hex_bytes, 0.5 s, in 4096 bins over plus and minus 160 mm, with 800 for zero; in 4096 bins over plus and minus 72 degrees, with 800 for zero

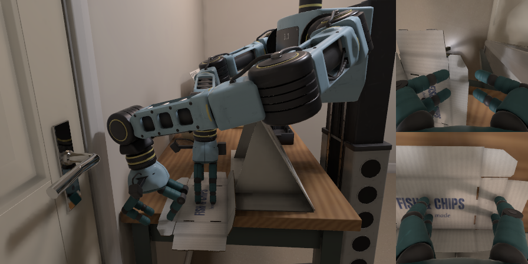R 9 345 697, 0 100 0, 8 0 100, 112, tips 19 -66 131, 19 66 131, -19 66 131, -19 -66 132. L -92 347 549, 22 97 -2, -97 22 9, 37, tips 19 27 111, 19 -27 111, -19 -27 111, -19 27 111. Base. Camera 359, -1 27 96, 100 4 0

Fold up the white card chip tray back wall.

80080080080080080000080080080080080C7FB80080080080080D7F880C7C893B800800800A9E800800800800800800800800800800800800800800800
